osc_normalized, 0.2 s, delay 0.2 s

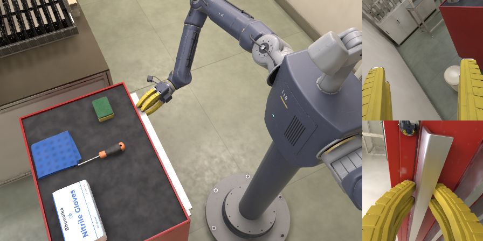R 500 -410 916, 92 34 -19, -18 -7 -98, 23. L 257 581 1205, 89 -24 -39, -40 -80 -43, 110. Camera 630 377 2095, -20 -49 -85, -93 36 1

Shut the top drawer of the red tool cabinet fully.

[0.001, 0.002, 0.000, 0.000, 0.000, 0.000, -0.10, 0.001, 0.000, 0.000, 0.000, 0.000, 0.000, -1.00]
